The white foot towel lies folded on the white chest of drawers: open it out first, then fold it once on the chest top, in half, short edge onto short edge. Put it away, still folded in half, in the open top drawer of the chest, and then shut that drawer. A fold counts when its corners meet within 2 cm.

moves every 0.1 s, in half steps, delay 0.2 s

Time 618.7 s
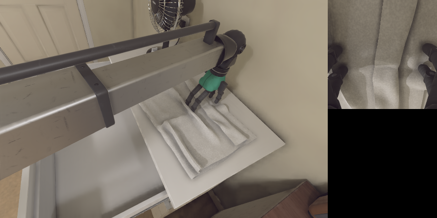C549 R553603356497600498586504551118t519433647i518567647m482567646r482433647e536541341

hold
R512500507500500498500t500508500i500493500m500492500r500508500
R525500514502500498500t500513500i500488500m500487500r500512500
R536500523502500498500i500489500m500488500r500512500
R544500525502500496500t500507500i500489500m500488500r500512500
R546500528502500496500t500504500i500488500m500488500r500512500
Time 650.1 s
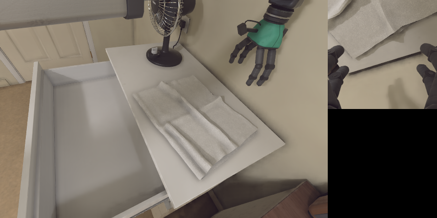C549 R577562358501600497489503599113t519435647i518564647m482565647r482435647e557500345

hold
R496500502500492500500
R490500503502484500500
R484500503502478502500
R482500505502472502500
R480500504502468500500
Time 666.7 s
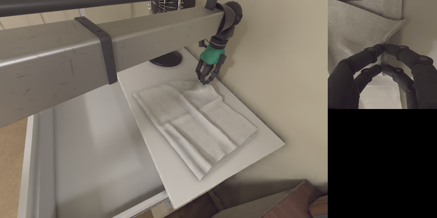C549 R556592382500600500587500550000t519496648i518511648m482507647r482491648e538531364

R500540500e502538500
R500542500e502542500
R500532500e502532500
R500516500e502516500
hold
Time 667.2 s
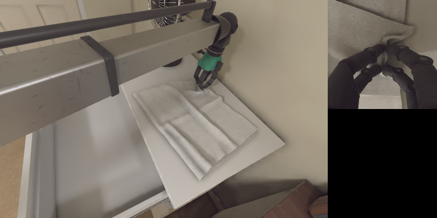C549 R556601382500600500587500550000t519496648i518511648m482507647r482491648e538540364

hold
R512500503
R522500504
R516500503
hold
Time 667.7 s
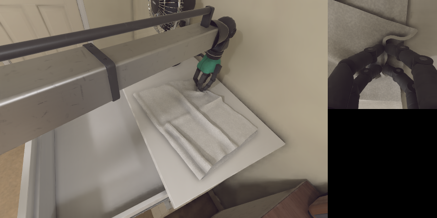C549 R557602382500600500587500550000t519496648i518511648m482507647r482491648e540541365

hold
hold
hold
R504500502m500487494
R506500502t500504496i500490494m500495496r500505496
R506500502t500488498i500505497m500511499r500490499
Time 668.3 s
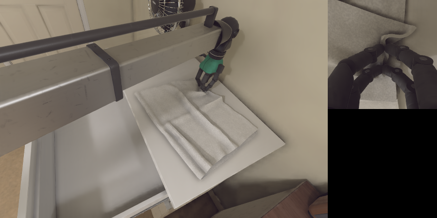C549 R559602382500600500587500550000t519496648i518511648m482505646r482494647e541541365

R506500504t500480498i500515498m500522500r500480500
R508500505t500477500i500519500m500522501r500480501
R506500502t500485500i500514501
R506500502t500494500i500506500
R506500502502500498500i500501500
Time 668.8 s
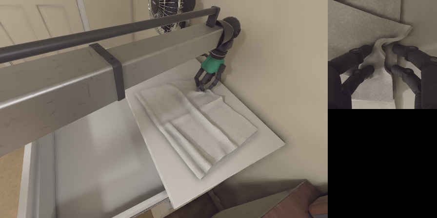C549 R560602383500600500587500550038t519473647i518527646m482526646r482475647e542541366

hold
Rr500499500
Rt500501500
hold
R500498500
R500490500e502490500
R500474500e502474500
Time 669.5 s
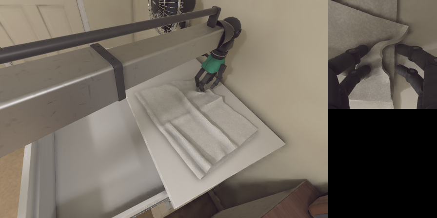C549 R561602384501600501587499550040t519472646i518528646m482528646r482472647e543540366

R500458500e502462500
R500450500e502456500
R500452500e502456500
R500462500e500462500
R500478500e502478500
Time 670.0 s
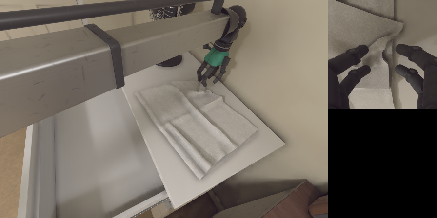C549 R561592384501600501587499550040t519472646i518528646m482528646r482472647e543530366

hold
hold
hold
hold
R482500523t500494500i500505500m500505500r500495500
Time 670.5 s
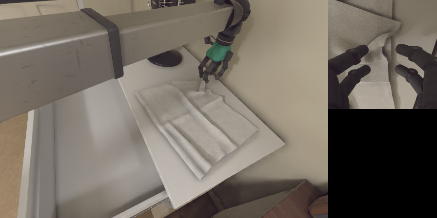C549 R561589384501600501587499550040t519472646i518528646m482528646r482472647e543527366

R464500545502500498500t500486500i500514500m500513500r500486500
R458500555504500496500t500479500i500522500m500521500r500479500
R464498547t500481500i500520500m500520500r500480500
R478500530i500513500
hold
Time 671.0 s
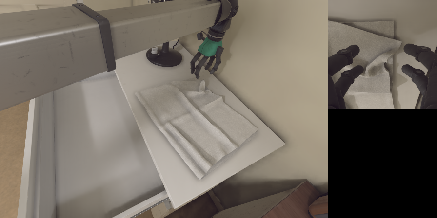C549 R553589394502600503587496550079t519452647i518547647m482547647r482453647e534527374

hold
hold
R498500496500482500500
R497500490498460500500
R493500487496440502500
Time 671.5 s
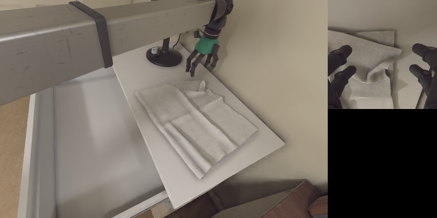C549 R552589395502600503584496555089t519447647i518553647m482553646r482448647e533527375

R491500487496426502500
R491500487496420502500
R491500487498420502500
R489500491498420502500
R488500495498418500500
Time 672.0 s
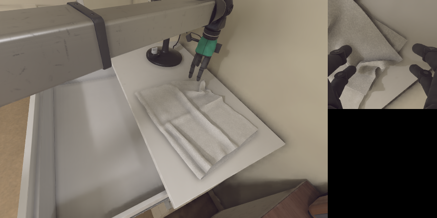C549 R550589392500600501530499595089t519447647i518553647m482553646r482447647e532527373

R486500499500418500500
R486500499500420500500
R484500501500420500500
R484500505500420500500
R485500507500420500500
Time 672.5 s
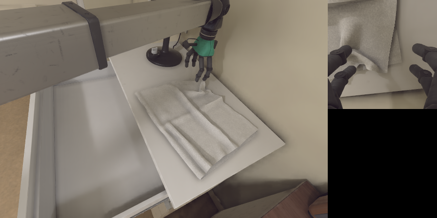C549 R546589391500600500454500589089t519447647i518553647m482553646r482447647e529527373

R485500507500418500500
R485500509500418500500
R485500509502420502500
R487500511504420502500
R487500513504420504500
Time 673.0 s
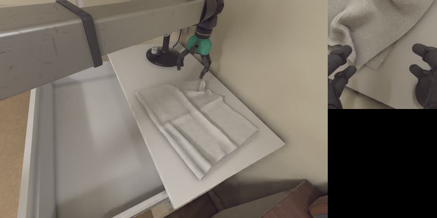C549 R542589393499600500405499531089t519447647i518553647m482553646r482447647e525527374

R487498515506420504500
R489500515508422505500
R491500511508438503500
R493500510506458502500
R496498506502480502500
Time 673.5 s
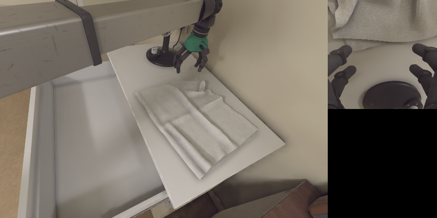C549 R538589397495600504408497460089t519447647i518553647m482553646r482447647e525528376

R500498502500494500500
hold
R500500498
hold
hold
R500506500
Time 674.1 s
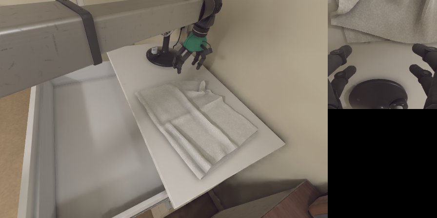C549 R538589397494600505413497451089t519447647i518553647m482553646r482447647e525527376

R500518500e500518500
R500534500e500532500
R500546500e500542500
R500546500e500544500
R500538500e500538500
R500522500e500522500
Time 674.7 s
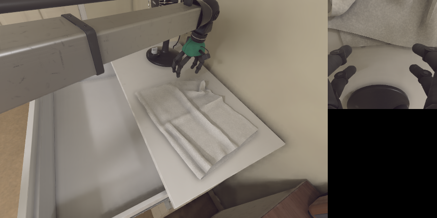C549 R538597397494600504413497452089t519447647i518553647m482553646r482447647e525536376

hold
hold
hold
hold
hold
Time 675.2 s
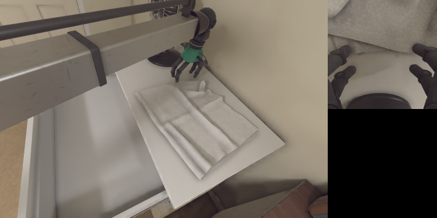C549 R538601397494600504413496452089t519447647i518553647m482553646r482447647e525539376

hold
R500502500
R500504500
R500506500
R500508500
R500508500
R500508500
R500508500
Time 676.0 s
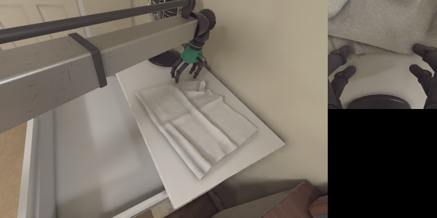C549 R538602397494600504413496452089t519447647i518553647m482553646r482447647e525541376

R500510500
R500510500
R500508500
R502508500
R500502500
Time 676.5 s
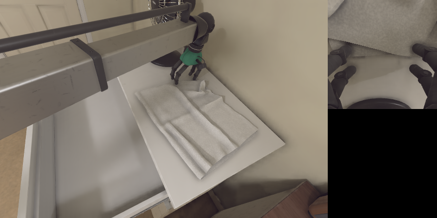C549 R538604397494600505413497452090t519447646i518553647m482553646r482447647e525543376

hold
hold
hold
Ri500501500
Rt500502500i500500501m500499500r500501499
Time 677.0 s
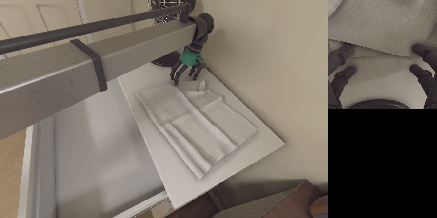C549 R537604397494600504413497452090t518446646i518553646m482553646r482447647e525543376

R496502498t500493500i500509500m500507500r500493500
R488502495t500486500i500519500m500515500r500485500
R485502493t500484499i500521499
R487502493t500485499i500520498
R492502495i500513497
Rt500494499i500507497
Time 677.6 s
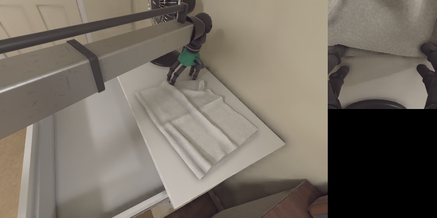C549 R535604396494600504413497452121t518433647i518571647m482567647r482434647e522543375

Ri500502498
Ri500499499
Rt500499500i500497500
Rt500502501i500496502m500497501r500502501
Rt500508502i500489504m500491502r500508502
Rt500512503i500483506m500486503r500514503
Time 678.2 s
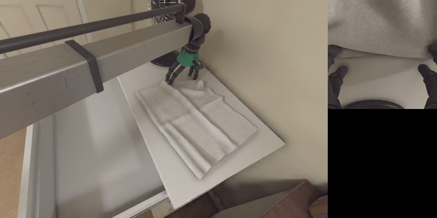C549 R534605395494600505413497452126t518428646i518574645m482567647r482433647e521543374

Rt500513503i500482505m500486502r500514502
Rt500512502i500485503m500490501r500510501
Rt500508501i500490502m500497500r500502500
Rt500505500i500494500m500502499r500498499
Ri500496500m500504499r500496498
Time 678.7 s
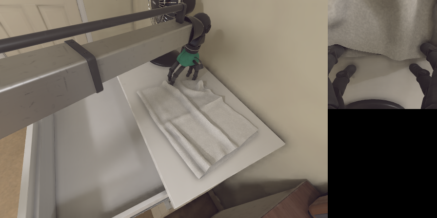C549 R534604395494600504413497452111t518436647i518563649m482551649r482449650e521543374

R500500502t500504500m500504498
R500488502t500505500i500496500m500502499e502486500
R500470502m500501499r500499499e502470500
R500454500e502458500
R500450500t500498500i500501499m500506499r500494499e502456498
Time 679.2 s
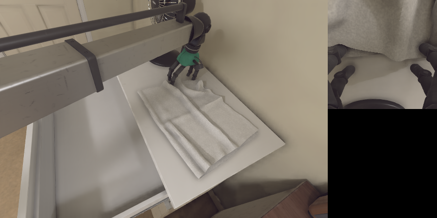C549 R534603396494600504413497452104t518441647i518561648m482555648r482445648e522540374

R500454500t500490500i500508499m500513499r500488499e502456500
R500508500e498494502
Rt500494500e500528500
Rm500502500
Rr500499500
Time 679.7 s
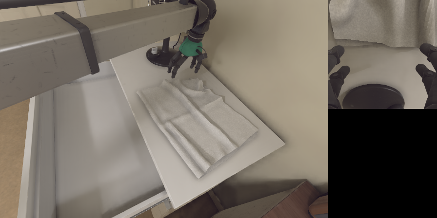C549 R534595395494600504413497452118t518433647i518567647m482567647r482434647e522535374

hold
hold
R500490500e500490500
R500476500e500476500
R500468500e500470500
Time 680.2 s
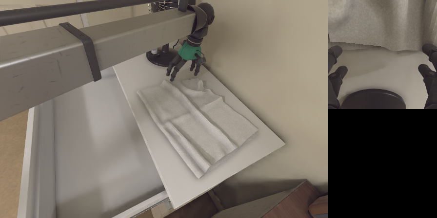C549 R534597396493600504413496452119t518432647i518567647m482568647r482433646e522535374

R500474500e500474500
R500488500e500488500
hold
hold
R517500489498500498500t500509500i500492500m500492500r500509500
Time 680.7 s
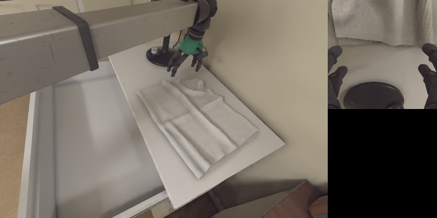C549 R534591396494600504413496452119t518432647i518567647m482568647r482433646e522530374

R536500479t500512500i500488500m500488500r500513500
R555500468498500496500t500511500i500489500m500489500r500512500
R565500463496500496500t500506500i500489500m500489500r500512500
R569500459496500494500t500504500i500489500m500488500r500513500
R569500459496500494500t500504500i500489500m500488500r500512500
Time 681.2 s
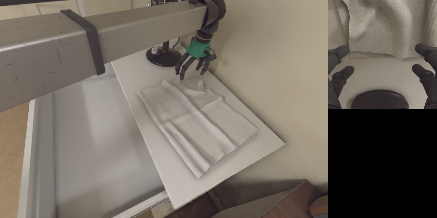C549 R545591389496600502412498452094t518445647i518554647m482555647r482447646e530530370

R553500468496500496500t500506499i500489500m500488500r500512500
R536500479t500508499i500488500m500488500r500512500
R517500489498500498500t500509500i500488500m500488500r500512500
Rt500509500i500488500m500488500r500512500
R500500502t500510500i500488500m500488500r500512500
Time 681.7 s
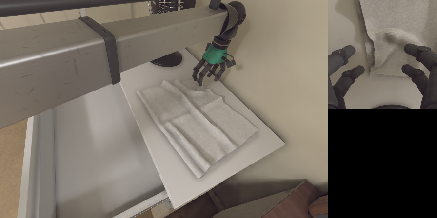C549 R558592381500600500412500452066t518455646i518537647m482536647r482466646e540530364

Rt500512500i500488500m500488500r500511500
R500500500t500512500i500494500m500494500r500505500
Rt500512500i500494500m500495500r500504500
Ri500499500m500499500r500501500
Rt500502499i500492498m500492498r500508498
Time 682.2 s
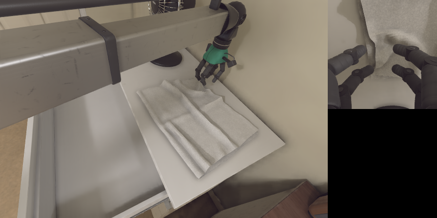C549 R558592382500600500412500452035t518473647i518523647m482523647r482478647e540530364

Rt500505498i500487496m500487496r500512496
R498500498t500501500i500499500m500499500r500501500
R494500494t500504500i500498500m500498500r500501500
R495500492t500500501i500506502m500506502r500493502
Ri500501500m500501500r500499500
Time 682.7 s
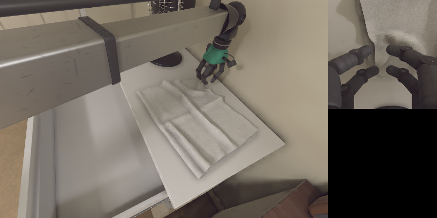C549 R558592381500600500412500452022t518478646i518516646m482516645r482485645e540530364

R500500500t500501501i500504501m500504501r500496501
hold
hold
R500504500
R500518500e500518500
R500534500e500534500
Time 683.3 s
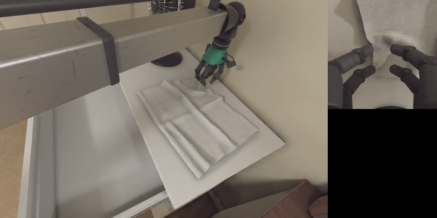C549 R557592380500600500412500452024t518480647i518520647m482519646r482481646e539530363

R500544500e500542500
R500542500e500542500
R500532500e500532500
R500516500e500516500
hold
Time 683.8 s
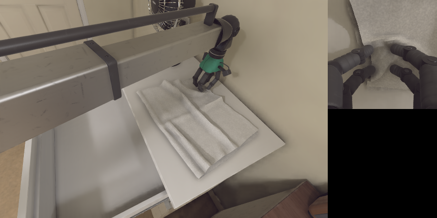C549 R557602380500600500412500452024t518480647i518520647m482519646r482480646e539540363

hold
R495498508
R493500515
R491500517
R491500517
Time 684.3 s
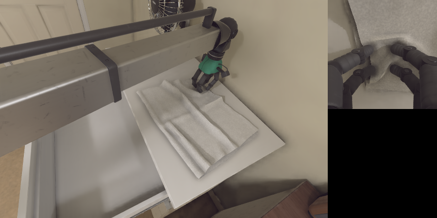C549 R557602382500600500412500452024t518480647i518520647m482520646r482480646e539541365

R491500517
R493500515
R495500510
hold
hold
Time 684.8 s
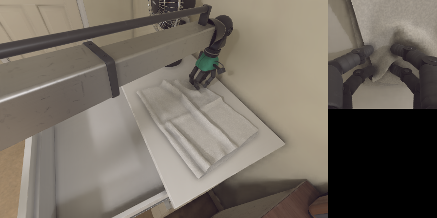C549 R554602386500600500412500452024t518480647i518520647m482519646r482480646e537541369

hold
R500494500
R500482500e500482498
R500466500e500468498
R500458498e500458498
R500462498e500462498
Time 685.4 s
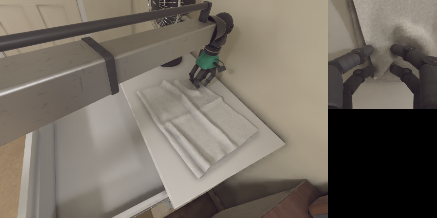C549 R554598386500600500412500452024t518480647i518520647m482520647r482480646e537537369

R500474500e500474500
hold
hold
hold
hold
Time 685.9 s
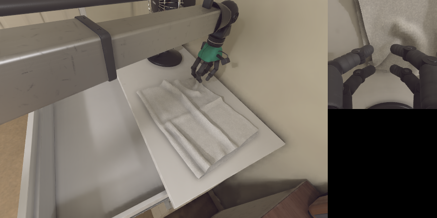C549 R554593386500600500412500452024t518480647i518520647m482520647r482480646e537531369

R500500504500516500500t500498500i500502500m500503500r500497500
R498500506500534500500t500489500i500511500m500511500r500489500
R495500510500550500500t500481500i500519500m500519500r500481500
R493500512500562500500t500476500i500525500m500525500r500475500
R493500512500566500500
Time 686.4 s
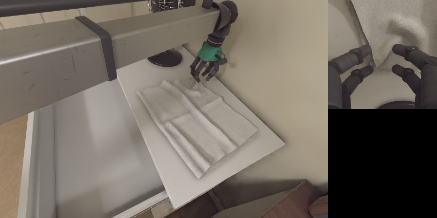C549 R554593387500600500403500474044t518470647i518529647m482529647r482471646e536531370

R493500512500566500500r500489500
R493500513500568500500
R493500513500568500500t500499500
R493500512500568500500
R493500512500566500500
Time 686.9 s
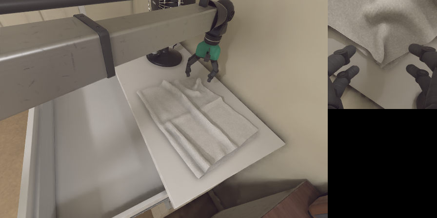C549 R552593391500600500407500538079t518453647i518547647m482547647r482453647e534531373

R493500512502566500500
R495500512502566498500
R495500508500552500500
R498500506500536500500
R500500504500518500500
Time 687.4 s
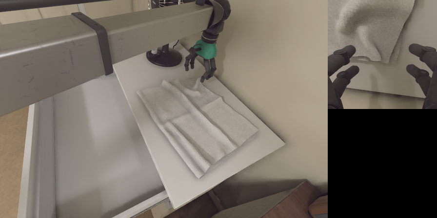C549 R550593394500600500445500583079t518453647i518547647m482548647r482453647e533531375

hold
hold
hold
R486500501500506500500t500508500i500492500m500492500r500508500
R474500502500510500500t500512500i500488500m500488500r500512500
R480500502500508500500t500511500i500488500m500488500r500512500
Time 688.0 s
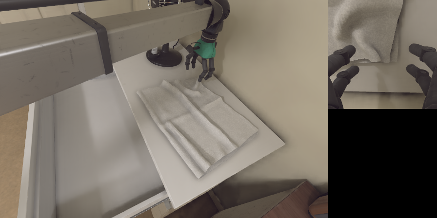C549 R549593394500600500453500588076t518454647i518546647m482546647r482454647e531531376

Rt500511500i500488500m500488500r500512500
Rt500511500i500488500m500488500r500512500
Rt500504499i500494499m500494499r500506499
Rt500504500i500497500m500497500r500503500
R500504500t500503499i500497499m500497499r500503499
